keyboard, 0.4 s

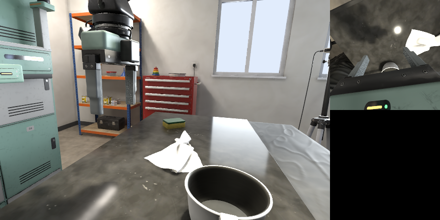R -95 59 340, 0 100 0, 35 0 94, 97. Camera 253, 0 21 98, 100 -2 0

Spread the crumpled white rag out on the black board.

> d9 w30 e15 x15
